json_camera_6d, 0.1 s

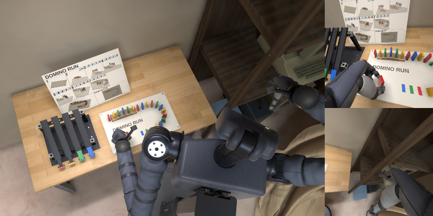R 430 -54 1028, -9 38 92, 19 -90 39, 96, tips 15 -12 123, 21 106 124, 4 106 125, -13 107 122, -28 104 102. L -192 149 1425, 32 15 93, 79 51 -35, 10, tips 15 -28 124, 15 -63 125, 7 -45 63, -11 -43 56, -22 -42 51. Base. Camera 1470, 9 -38 -92
{"right": {"position": [0.430, -0.054, 1.028], "rotation": [-0.978, -0.209, -0.010, 0.188, -0.899, 0.395], "gripper": 0.096, "thumb": [0.015, -0.012, 0.123], "index": [0.021, 0.106, 0.124], "middle": [0.004, 0.106, 0.125], "ring": [-0.013, 0.107, 0.122], "little": [-0.028, 0.104, 0.102]}, "left": {"position": [-0.192, 0.149, 1.425], "rotation": [0.525, -0.850, -0.045, 0.787, 0.505, -0.354], "gripper": 0.010, "thumb": [0.015, -0.028, 0.124], "index": [0.015, -0.063, 0.125], "middle": [0.007, -0.045, 0.063], "ring": [-0.011, -0.043, 0.056], "little": [-0.022, -0.042, 0.051]}, "base": [0.000, 0.000, 0.000]}

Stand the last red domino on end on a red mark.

{"right": {"position": [0.430, -0.054, 1.028], "rotation": [-0.978, -0.209, -0.011, 0.188, -0.899, 0.395], "gripper": 0.096, "thumb": [0.015, -0.012, 0.123], "index": [0.021, 0.106, 0.124], "middle": [0.004, 0.106, 0.125], "ring": [-0.013, 0.107, 0.122], "little": [-0.028, 0.104, 0.102]}, "left": {"position": [-0.140, 0.130, 1.445], "rotation": [0.608, -0.775, -0.171, 0.690, 0.623, -0.368], "gripper": 0.000, "thumb": [0.016, -0.040, 0.121], "index": [0.017, -0.051, 0.122], "middle": [0.007, -0.045, 0.063], "ring": [-0.011, -0.043, 0.055], "little": [-0.022, -0.042, 0.051]}, "base": [0.000, 0.000, 0.000]}
